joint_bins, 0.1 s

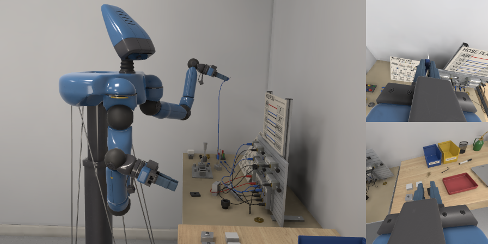R joints 72 9 139 70 -103 -32, 377 -467 348, 92 13 -38, 14 -99 0, 19. L joints 72 71 94 56 -104 -13, 430 706 669, 91 19 -37, 21 -98 0, 14. Torso joints 671. Base. Camera 651 -1666 785, -20 97 -17, 98 21 3

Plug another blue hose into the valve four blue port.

129 129 126 128 128 127 50 127 128 131 128 127 130 0 128 128 122 128
